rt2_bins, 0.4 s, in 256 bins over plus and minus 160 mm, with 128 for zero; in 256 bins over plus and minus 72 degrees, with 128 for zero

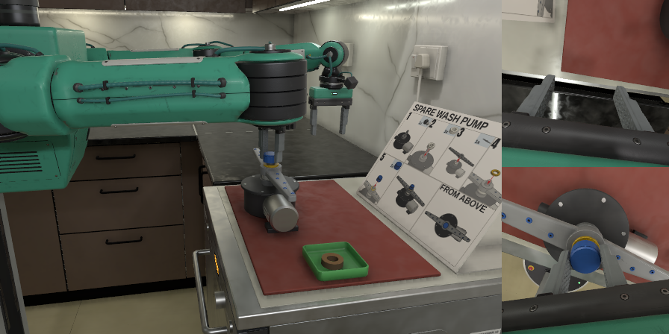R 573 0 151, 0 0 -100, 53 -85 0, 37. L 776 119 180, 0 0 -100, -100 4 0, 76. Base. Camera 299 -899 425, 23 92 -31, 97 -24 1

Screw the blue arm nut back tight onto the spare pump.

0 129 128 127 128 128 50 193 128 128 128 128 128 128 78 128 128 128
